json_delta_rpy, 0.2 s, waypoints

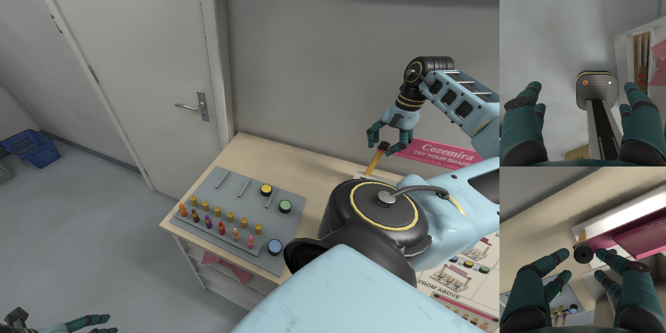R 93 -708 220, 0 0 -100, -99 14 0, 36, tips 19 -26 131, 19 26 131, -19 26 131, -19 -25 131. L 383 149 62, 0 0 -100, 0 -100 0, 112, tips 19 66 131, 19 -66 131, -19 -66 131, -19 66 131. Base. Head -50 45. Camera 103 -65 611, 45 -55 -70, -77 -64 0

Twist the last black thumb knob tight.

{"right": {"position": {"x": -2.0, "y": -0.4, "z": -0.3}, "rotation": {"roll": 0.1, "pitch": 0.1, "yaw": 4.7}, "thumb": {"thumb_x": 0.0, "thumb_y": -0.3, "thumb_z": 0.3}, "index": {"index_x": 0.0, "index_y": -0.1, "index_z": 0.1}, "middle": {"middle_x": 0.0, "middle_y": -0.1, "middle_z": 0.0}, "ring": {"ring_x": 0.0, "ring_y": 0.2, "ring_z": 0.0}}, "left": {"position": {"x": -0.1, "y": -0.1, "z": -0.5}}, "base": {"forward": 0.1, "left": 0.0, "turn_left": 0.0}}
